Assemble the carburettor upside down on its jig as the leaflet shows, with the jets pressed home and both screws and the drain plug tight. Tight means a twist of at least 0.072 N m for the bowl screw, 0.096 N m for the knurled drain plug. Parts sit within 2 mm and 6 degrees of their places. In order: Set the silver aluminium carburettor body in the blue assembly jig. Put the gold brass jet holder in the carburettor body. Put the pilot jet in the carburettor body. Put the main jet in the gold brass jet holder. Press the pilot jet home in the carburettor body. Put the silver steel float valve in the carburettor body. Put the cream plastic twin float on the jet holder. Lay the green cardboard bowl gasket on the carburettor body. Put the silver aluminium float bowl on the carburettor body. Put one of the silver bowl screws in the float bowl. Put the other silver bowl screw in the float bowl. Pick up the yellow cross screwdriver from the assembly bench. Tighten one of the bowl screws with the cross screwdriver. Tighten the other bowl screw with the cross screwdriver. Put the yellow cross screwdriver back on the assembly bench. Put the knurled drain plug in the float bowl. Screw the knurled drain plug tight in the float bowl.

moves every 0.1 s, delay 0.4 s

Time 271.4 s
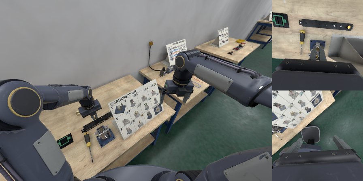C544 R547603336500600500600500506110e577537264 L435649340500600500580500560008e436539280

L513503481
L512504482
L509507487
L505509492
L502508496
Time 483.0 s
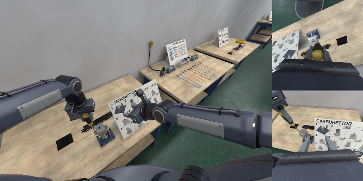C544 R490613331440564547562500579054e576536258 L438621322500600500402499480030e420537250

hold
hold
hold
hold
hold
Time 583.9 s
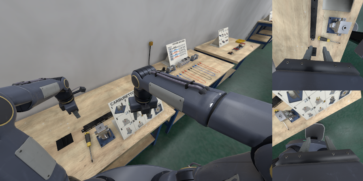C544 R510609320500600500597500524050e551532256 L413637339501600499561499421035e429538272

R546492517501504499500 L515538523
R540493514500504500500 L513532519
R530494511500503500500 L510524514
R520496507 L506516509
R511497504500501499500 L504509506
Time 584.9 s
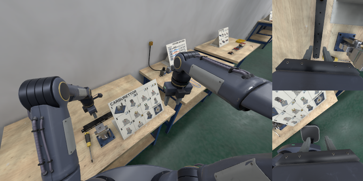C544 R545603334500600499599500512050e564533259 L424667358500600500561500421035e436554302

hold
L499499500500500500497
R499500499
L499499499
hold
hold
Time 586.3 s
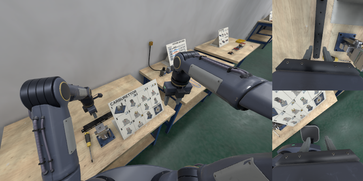C544 R545604334500600499599500512050e564533259 L423667358500600500561499421035e436554303

L530506522
L530506521
L530506520e521516514
L529505521
L529506521
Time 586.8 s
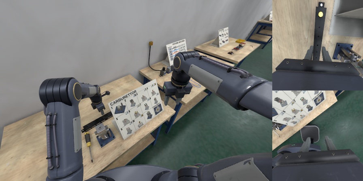C544 R545604334500600500599500512050e564533259 L435670367500600500561500421029e442558308

L529507520500500500500
L527510518
L518514512
L508517505
L502514501
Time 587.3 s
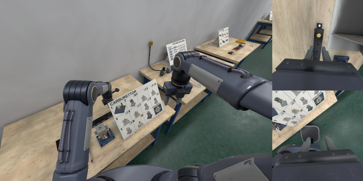C544 R545603334500600500599500512050e564533259 L450673378500600500561500421029e451566315

L500509499
L500504499
hold
hold
hold
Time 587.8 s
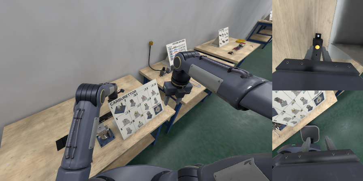C544 R545603334500600500599500512050e564533259 L457680383500600500561500421029e456574320

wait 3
L499503499
L499507499
L499509499
L499508499
L499504499
hold
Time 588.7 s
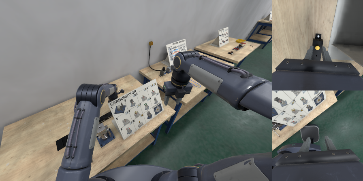C544 R545603334500600499599500512050e564533259 L457682383500600500561500421029e456575320

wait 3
L499500499500500500495
hold
L500499499
hold
L500499499
L500499499500500500495
hold
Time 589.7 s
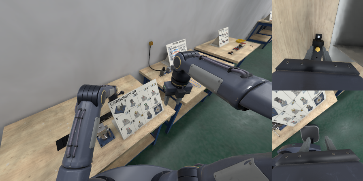C544 R545603334500600499599500512050e564533259 L457685383500600500561500420029e456577321

L500499499500500500495
hold
L499500499501500500495
hold
L499500499500500500500
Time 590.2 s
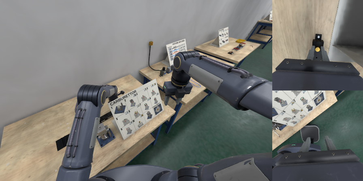C544 R545603334500600499599500512050e564533259 L457685383500600500561500421019e456577321

hold
hold
L500495499
L500491499
L500488499
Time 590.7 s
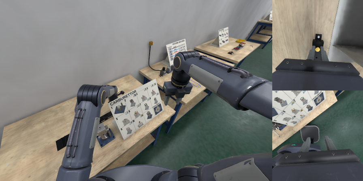C544 R545603334500600499599500512050e564533259 L457685383500600500561500420016e456577321

L500489499
L500493499
hold
hold
L497488497
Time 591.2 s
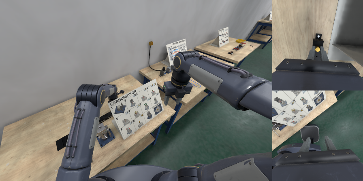C544 R545603334500600499599500512050e564533259 L457682383500600500561500421016e456575320

L492478493
L479477484
L467484474
L459489469e480476484
L457490468
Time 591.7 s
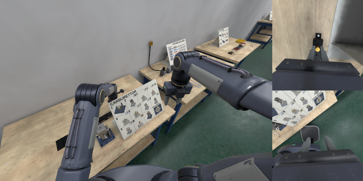C544 R545603334500600499599500512050e564533259 L456679382500600500561500421016e455574319

L457490468
L460490468
L464486468500498500500
L472481470500495500500
L484476474500489500500
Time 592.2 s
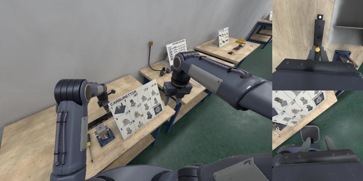C544 R545604334500600499599500512050e564533259 L440671371500600500561500421016e446562311

L498473479499483500500
L506471483499481501500
L508469484499480501500
L507470483500480500500
L507471483500480500500
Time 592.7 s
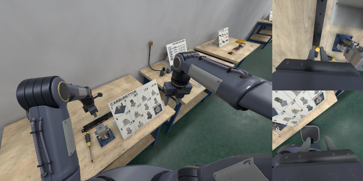C544 R545604334500600499599500512050e564533259 L425663356501600501567500425016e437551299

L508472482500480500500
L511473481500480500500
L514480479500481500500e508489475
L518488476499481500500
L521495475499481500500
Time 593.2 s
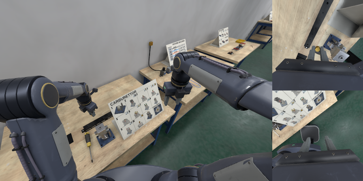C544 R545604335500600499599500512050e563533259 L428649348500600500588500453016e440542286

L522498474500480500500
L522500474500480500500
L522501475500481500500
L515506483500484500500
L507512491500488499500
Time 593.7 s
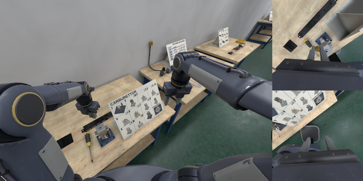C544 R545604335500600499599500512050e563533259 L435640337500600500599500486016e444536273

L502513496500491499500
L501508498500491500500
L500503499500477500500
L500501499500459500500e521502503
L500500499500450500500
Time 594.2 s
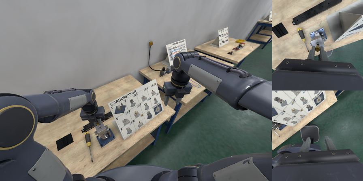C544 R545604335500600499599500512050e563533260 L444643327500600500599500516016e446534267

L501499499500448500500
L500499499500448500500
L499499499500447500500
L500499499500447500500e534508505
L500499499500447500500
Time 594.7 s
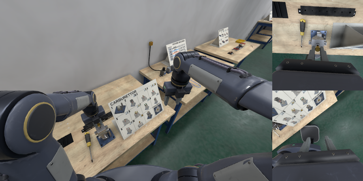C544 R545604335500600499599500512050e563533259 L444645327500600500577500564016e454535269

L500500499500448500500
L500500499500448500500
L500500499500448500500
L500499499500451501500
L499499499500467500500
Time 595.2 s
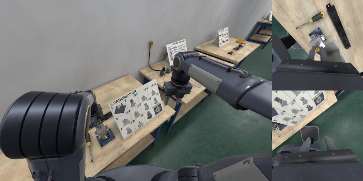C544 R545604335500600499599500512050e563533259 L444645327500600500494500600016e470538271

L500499499501487500500
hold
hold
hold
L499500499
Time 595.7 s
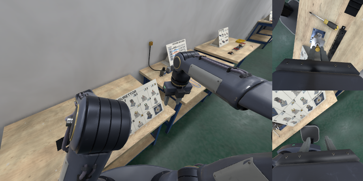C544 R545604335500600499599500512050e563533259 L444645327500600500422500563016e484545274

hold
hold
hold
L500502498
L500505498
L500506498
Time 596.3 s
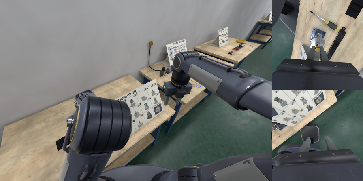C544 R545604335500600499599500512050e563533259 L444645327500600500421500561016e484545274

L499505498
L499503498
hold
hold
hold
hold
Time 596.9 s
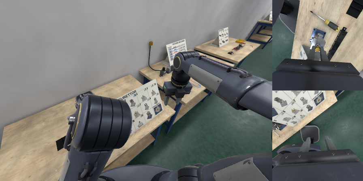C544 R545604335500600499599500512050e563533259 L444647327500600500421500561016e484545275

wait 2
L500500500
L500501500
L499502499
L499503499
L500503499
L500503499
hold
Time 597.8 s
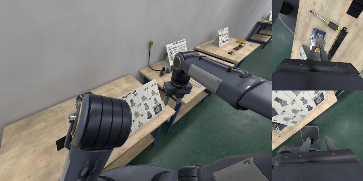C544 R545604335500600499599500512050e563533259 L444648327500600500421500561016e484545275

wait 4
L499501499
L499502499
hold
L500503499
hold
hold
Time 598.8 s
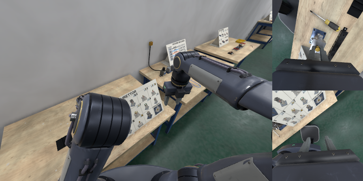C544 R545604335500600500599500512050e563533260 L444649327500600500421500561016e484545277

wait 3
L499503499500519500500
L499503499500538500500
L499503499500549500500
L499503499500549500500
L499503499500549500500
L499503499500550500500e473492499
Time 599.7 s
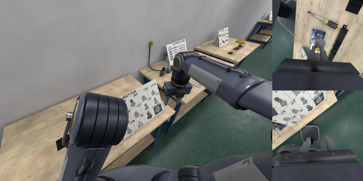C544 R545604335500600500599500512050e563533260 L444649327500600500433500574016e482545276

L499503499500550500500
L499503499500550500500
L499503499500549500500
L500502499500550500500
L500502498500550500500
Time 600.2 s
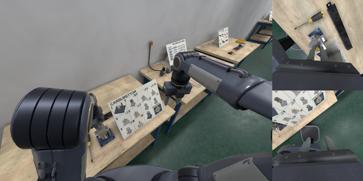C544 R545604335500600500599500512050e563533260 L444649327500600500513500599016e468539274

L499502498500547500500
L499502498500530500500
L499502498500512500500
hold
hold
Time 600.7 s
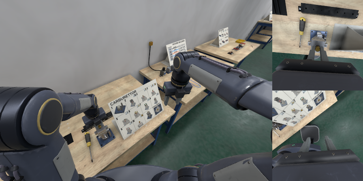C544 R545604335500600499599500512050e563533260 L444650327500600501584500554016e454536272

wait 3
L499502498499519500500
L499502498499538500500
L499502498500547500500
L499502498500547500500e487501501
L499502498500547500500
